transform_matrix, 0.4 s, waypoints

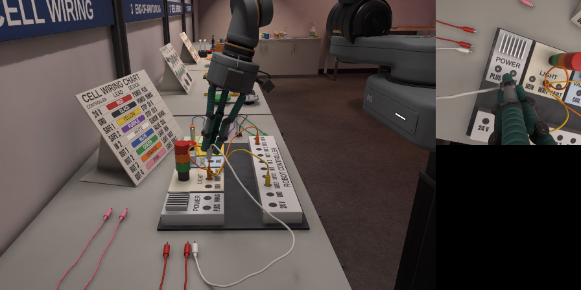R 496 -26 190, 29 5 -96, 84 -49 23, 16. Base. Camera 474 678 475, 1 -93 -37, -100 0 -2
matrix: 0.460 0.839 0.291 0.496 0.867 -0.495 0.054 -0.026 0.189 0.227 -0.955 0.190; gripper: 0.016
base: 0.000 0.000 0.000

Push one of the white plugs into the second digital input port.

matrix: 0.553 0.793 0.256 0.410 0.705 -0.609 0.364 -0.164 0.444 -0.021 -0.896 0.186; gripper: 0.008
